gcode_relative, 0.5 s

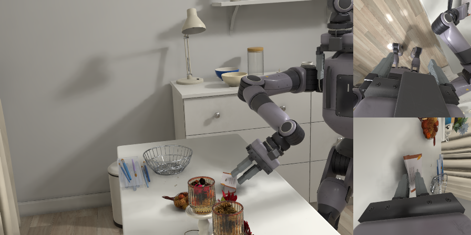R 597 -262 38, 46 -63 -63, 36 -51 78, 20. L 402 -29 328, 0 0 -100, 0 -100 0, 94. Camera 1709 362 572, -77 -58 -26, -59 80 -6

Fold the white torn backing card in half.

T1 G91 G1 X-10.7 Y14.4 Z2.2 A15.6 B10.5 C1.4 S19.9
